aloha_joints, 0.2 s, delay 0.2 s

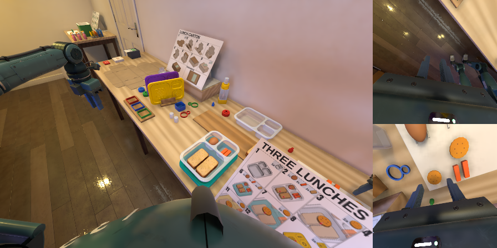R joints 82 92 -110 86 93 -63 -132, 319 -589 68, -1 0 -100, 81 58 0, 58. L joints 94 54 -96 64 93 -89 -7, 547 432 218, -1 0 -100, -30 -95 0, 26. Torso joints 447. Base. Head 6 45. Camera 111 8 578, 71 7 -70, 10 -100 0
[1.642, 0.936, -1.681, 1.122, 1.630, -1.548, -0.120, 0.23, 1.436, 1.602, -1.918, 1.498, 1.616, -1.097, -2.308, 0.53, 0.447, 0.000, 0.000, 0.000, 0.099, 0.779]

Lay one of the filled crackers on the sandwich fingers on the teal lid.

[1.642, 0.936, -1.681, 1.122, 1.630, -1.549, -0.119, 0.23, 1.421, 1.590, -1.929, 1.485, 1.622, -1.070, -2.306, 0.53, 0.447, 0.000, 0.000, 0.000, 0.098, 0.779]
